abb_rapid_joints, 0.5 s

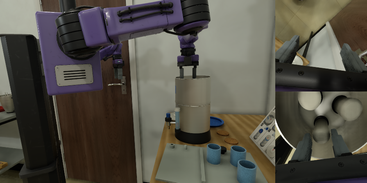R joints 99 25 82 82 65 106 -26, 551 -79 302, 0 0 -100, 76 -65 0, 45. L joints 149 111 46 136 -36 -145 89, 326 385 313, 0 0 -100, 0 100 0, 94. Torso joints 847. Base. Camera 47 -699 398, 35 92 -17, 93 -37 -6
T_ROB_R: MoveAbsJ [99.2,24.9,82.1,82.3,65.2,105.8,-26.2], vmax, fine, tool0;
T_ROB_R: g_MoveTo 44.9;
T_ROB_L: MoveAbsJ [148.6,110.6,45.9,135.5,-35.7,-145.0,89.5], vmax, fine, tool0;
T_ROB_L: g_MoveTo 94.0;
Set_torso [846.9];
Set_base [0.0,0.0,0.0];

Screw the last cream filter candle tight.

T_ROB_R: MoveAbsJ [96.7,25.1,83.2,82.4,63.1,105.4,-25.5], vmax, fine, tool0;
T_ROB_R: g_MoveTo 32.6;
T_ROB_L: MoveAbsJ [148.7,110.6,45.7,135.4,-36.0,-144.8,89.3], vmax, fine, tool0;
